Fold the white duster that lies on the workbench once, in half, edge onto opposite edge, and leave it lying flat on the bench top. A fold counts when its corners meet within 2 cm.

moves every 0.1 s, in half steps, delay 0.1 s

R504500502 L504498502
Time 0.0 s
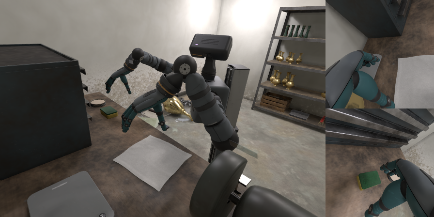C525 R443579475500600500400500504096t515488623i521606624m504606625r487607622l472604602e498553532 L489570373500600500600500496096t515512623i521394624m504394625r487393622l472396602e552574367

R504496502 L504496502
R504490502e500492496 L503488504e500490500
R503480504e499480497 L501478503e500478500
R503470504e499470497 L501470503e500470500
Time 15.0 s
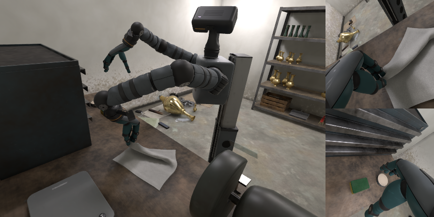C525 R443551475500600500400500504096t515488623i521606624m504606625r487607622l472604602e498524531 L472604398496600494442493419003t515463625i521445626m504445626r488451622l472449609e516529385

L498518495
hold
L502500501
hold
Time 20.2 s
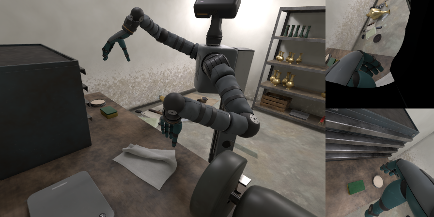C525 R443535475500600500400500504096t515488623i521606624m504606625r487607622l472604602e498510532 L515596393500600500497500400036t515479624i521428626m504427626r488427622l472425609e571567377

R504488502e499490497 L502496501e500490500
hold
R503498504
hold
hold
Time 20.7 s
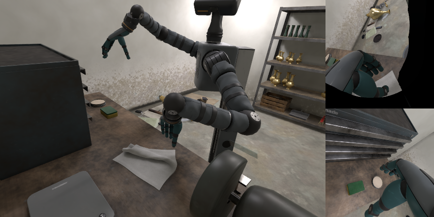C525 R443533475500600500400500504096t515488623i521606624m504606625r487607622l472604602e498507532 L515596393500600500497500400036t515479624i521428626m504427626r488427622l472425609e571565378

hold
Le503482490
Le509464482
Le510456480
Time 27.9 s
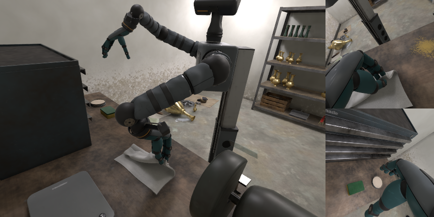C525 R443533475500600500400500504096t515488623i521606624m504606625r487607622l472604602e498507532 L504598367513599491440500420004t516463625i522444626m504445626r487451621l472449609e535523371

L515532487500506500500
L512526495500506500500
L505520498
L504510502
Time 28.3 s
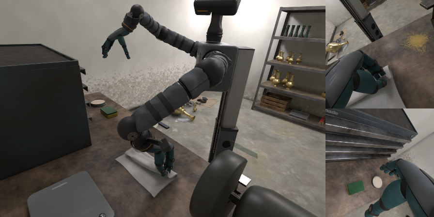C525 R443533475500600500400500504096t515488623i521606624m504606625r487607622l472604602e498507532 L507606363512599490436500423004t516463625i522444626m504445626r487451621l472449609e533525372

hold
hold
hold
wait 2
L505496504
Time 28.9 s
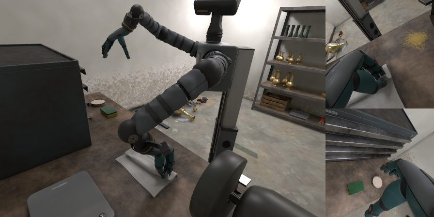C525 R443533475500600500400500504096t515488623i521606624m504606625r487607622l472604602e498507532 L507608363512599490436500424004t516463625i522444626m504445626r487451621l472449609e532526372

hold
hold
hold
L502478501
L501460498
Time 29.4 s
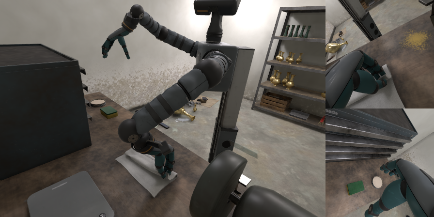C525 R443533475500600500400500504096t515488623i521606624m504606625r487607622l472604602e498507532 L507608363512599490436500424004t516463625i522444626m504445626r487451621l472449609e532526372

L498454495
L493460492
L493496492
L495532496
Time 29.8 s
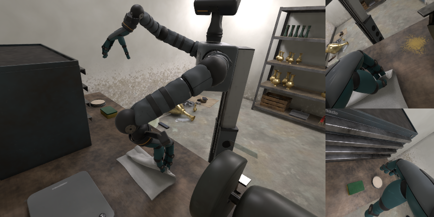C525 R443533475500600500400500504096t515488623i521606624m504606625r487607622l472604602e498507532 L505599361511599490436500423004t516463625i522444626m504445626r487451621l472449609e534523371

L498538499e451500523
L502526505503502499500e442486532
L503514504499500502500e438480536
R505498504 L504506500e458488526
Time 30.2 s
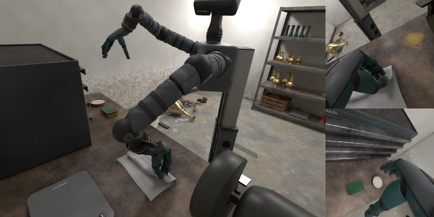C525 R443533475500600500400500504096t515488623i521606624m504606625r487607622l472604602e498507532 L504606360512599491435501424004t516463625i522444626m504445626r487451621l472449609e525523376

Le483498512
hold
hold
Li499502499
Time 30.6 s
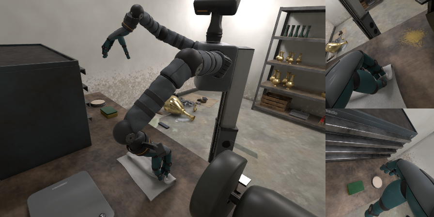C525 R443533475500600500400500504096t515488623i521606624m504606625r487607622l472604602e498507532 L504607360511599490436500424004t516463625i522444626m504445626r487451621l472449609e520520379

L503496504t499505501i500494501m500493501r499491502l498492502
Lt499520501i500479501m500482501r499477503l498480503
Lt499529499i500475500m500471499r499468501l499468501
Lt500525499i499478499m500478499r501476499l501476499
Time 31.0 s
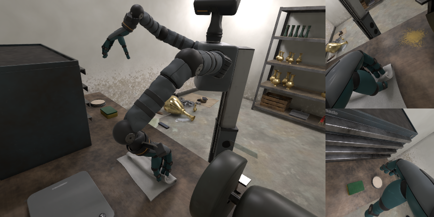C525 R443533475500600500400500504096t515488623i521606624m504606625r487607622l472604602e498507532 L504607360512599490436500424027t515474626i522432627m504433627r486436624l470435612e520520379

Li499486499m500484499l501484497
Lr501491499l502490497
Ll502493498
Lr500495499
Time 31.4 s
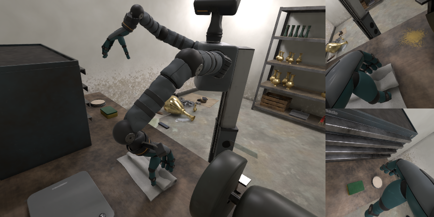C525 R443533475500600500400500504096t515488623i521606624m504606625r487607622l472604602e498507532 L504607360512599490436500424066t515494625i521413626m504413626r487415622l471412609e520520379

hold
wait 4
L503496504
L502480505
L497464510498502504500e520480492
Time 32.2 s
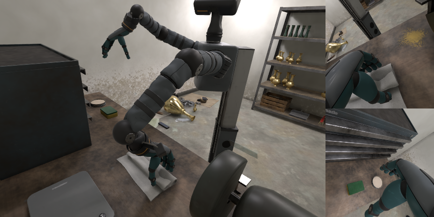C525 R443533475500600500400500504096t515488623i521606624m504606625r487607622l472604602e498507532 L504607360512599490436500423067t515494625i521413626m504412626r487412621l473410609e520520379

L490456520494508513500e544464484
L483456530489512523500e557454483
L477462538487516531500e558458486
L469470545485518535500e554468491
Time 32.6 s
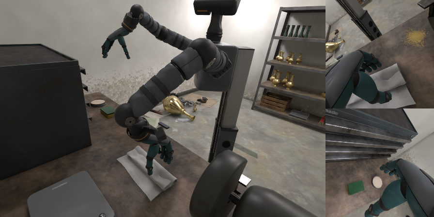C525 R443533475500600500400500504096t515488623i521606624m504606625r487607622l472604602e498507532 L502600363504599487433493426067t515494625i521413626m504412626r487412621l473410609e529512376

L467488544486516533500
L470508539489514528500
L480512528493510519500
hold
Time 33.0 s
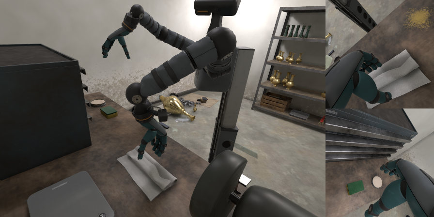C525 R443533475500600500400500504096t515488623i521606624m504606625r487607622l472604602e498507532 L492596372475594477429466439067t515494625i521413626m504412626r487412621l473410609e538506375

L503498504
L504498502
hold
L508506502495500506500
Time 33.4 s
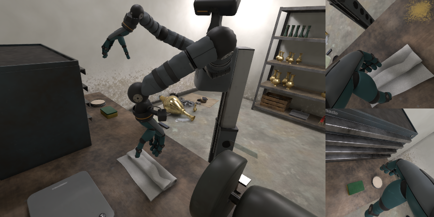C525 R443533475500600500400500504096t515488623i521606624m504606625r487607622l472604602e498507532 L491597373471593476429463440067t515494625i521413626m504412626r487412621l473410609e538506375

L513518500486500515500
L514526498484500519500
L510530498488500516500
L505528498493500510500
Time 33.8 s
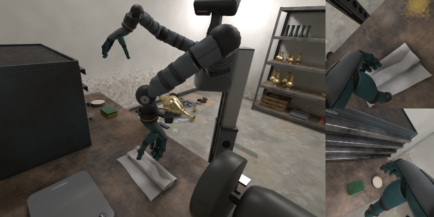C525 R443533475500600500400500504096t515488623i521606624m504606625r487607622l472604602e498507532 L492601373463588469433452443067t515494625i521413626m504412626r487412621l473410609e541504375

L503522499
L495514496e486512497
L487504489e485512499
L479498483e488518497
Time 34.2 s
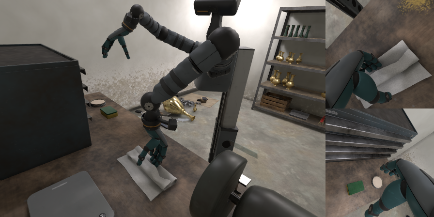C525 R443533475500600500400500504096t515488623i521606624m504606625r487607622l472604602e498507532 L492606371459585466435447445067t515494625i521413626m504412626r487412621l473410609e539506374

L476496477
L470496474
L470498474
L470496474
